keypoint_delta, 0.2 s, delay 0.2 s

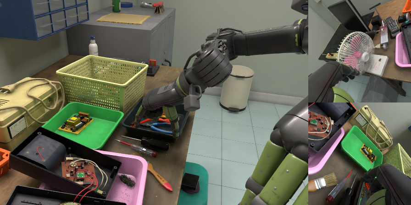R 19 372 552, -2 99 16, -95 -6 29, 61, tips 15 -5 125, 15 98 125, 7 44 74, -10 40 66, -22 39 59. L 135 193 171, 0 100 0, 85 0 53, 96, tips 15 12 123, 21 -106 124, 4 -106 125, -13 -107 122, -28 -104 102. Camera 437, 2 47 88, 100 -4 0

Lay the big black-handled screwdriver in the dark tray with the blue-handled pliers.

R498518493501496518509496516t500500500i500500501m500500500r500500500l500500500 L500500500500500500500500500
